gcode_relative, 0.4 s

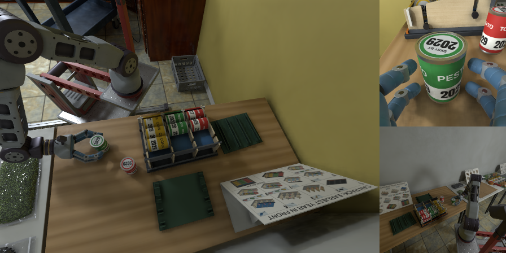R 418 -389 835, 77 52 -37, 56 -83 0, 67, tips 18 -42 147, 18 41 147, -18 40 147, -18 -41 146. Base. Camera 791 -529 1561, -6 47 -88, 93 34 12

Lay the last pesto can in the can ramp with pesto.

G91 G1 X0.2 Y-0.4 Z-0.9 A1.2 B-2.5 C0.1 S64.2
M100 (thumb) 0.0 1.8 -1.0
M100 (index) 0.0 -1.6 0.0
M100 (middle) 0.0 -1.7 0.1
M100 (ring) 0.0 2.2 0.0
